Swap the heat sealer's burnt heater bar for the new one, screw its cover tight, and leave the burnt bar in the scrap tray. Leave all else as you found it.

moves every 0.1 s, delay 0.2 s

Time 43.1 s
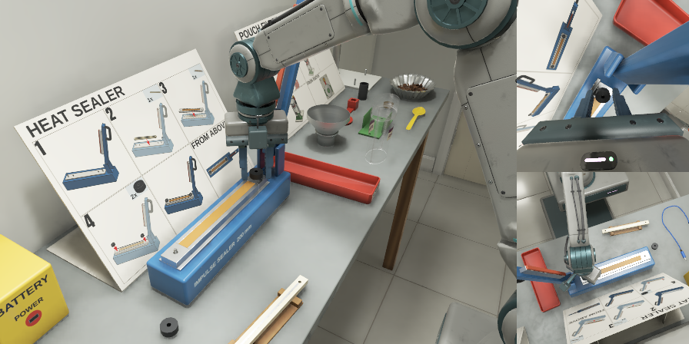C535 R499618418500600499600500500035e555523360

R500499500500560500500
R500499500500560500500
R500500501500556500500
R500500501500537500500
R500500500500511500481
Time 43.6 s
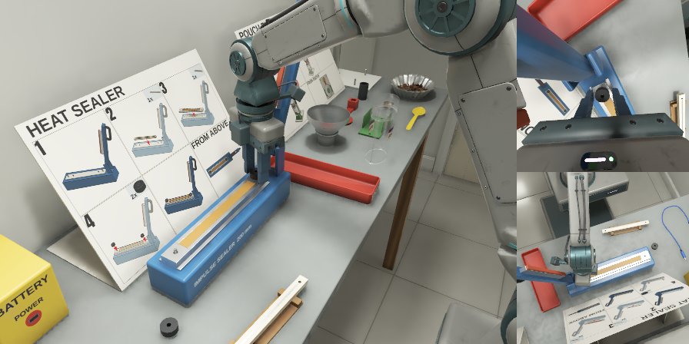C535 R499618418500600499550500413035e551523356

R500500500500479500500
R500500500500455500500
R500500500500443500500
R500500500500440500500
R500501500500440500500
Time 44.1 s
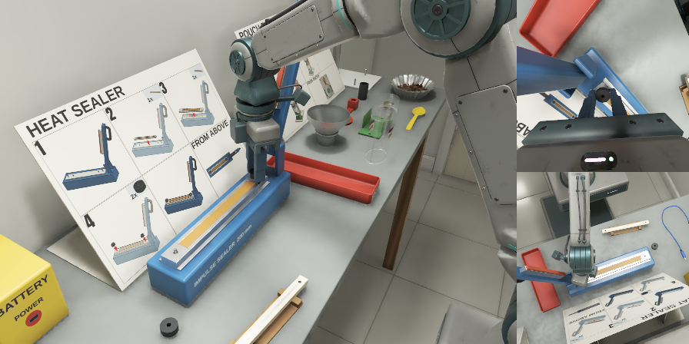C535 R499618418500600500548500412026e550523356

R500501501500440500500
R500501501500440500500
R500500501500444500500
R500500501500464500500
R500500501500489500515
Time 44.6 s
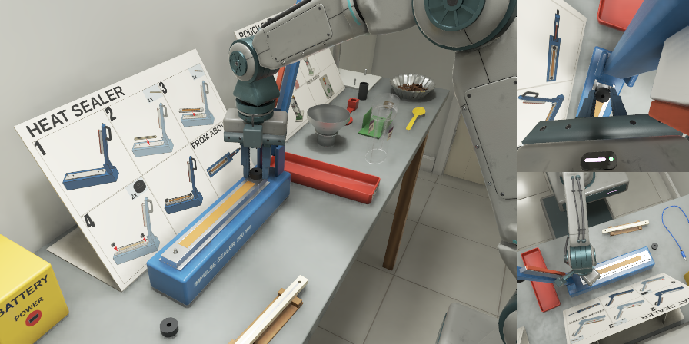C535 R499618418500600499600500497026e554523360

R500501501500520500509e500500501
R500501500500544500500
R499500500500557500500
R499500499500560500500
R500500500500560500500
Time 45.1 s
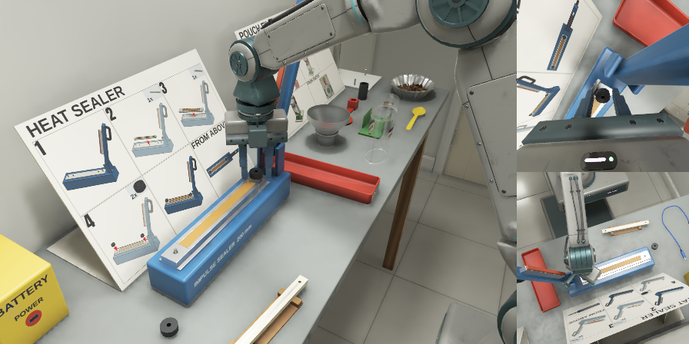C535 R499618418500600499600500500035e555523361

R501501500500560500500
R500500500500560500500
R500500500500556500500
R500499500501537500500
R500500500501511500481
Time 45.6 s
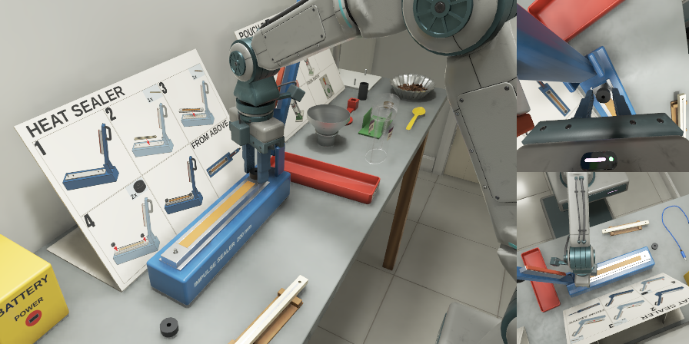C535 R499618418500600499550500413035e550523357

R500500500500479500500
R500500501500455500500
R500500501500443500500
R500500501500440500500
R500500501500439500500
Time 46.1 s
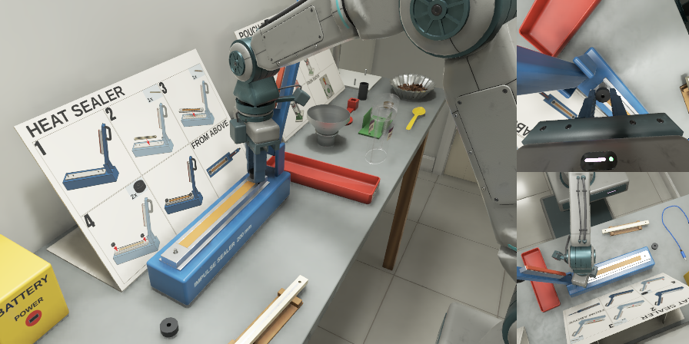C535 R499618418500600500538500408026e550523356

R500500501500439500500
R500500501500440500500
R500500501500443500500
R500500501500462500500e508501508
hold
